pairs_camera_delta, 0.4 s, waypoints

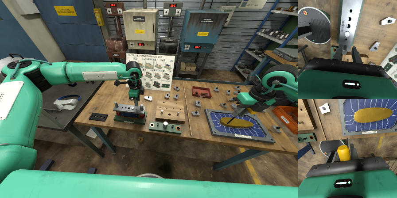R 430 73 479, -1 70 72, 100 4 -3, 19. L -70 18 603, 0 70 71, 15 -71 69, 31. Base. Head 3 46. Camera 611, 0 -70 -72

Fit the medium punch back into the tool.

R: position x=+1 y=+0 z=+1 grip=-7 | L: position x=+91 y=+8 z=+12 rotation rx=-0.2 ry=+0.1 rz=-0.1 | base forward=+0 left=+0 turn_left=+0.0 | head pan=+0.1 tilt=+0.0
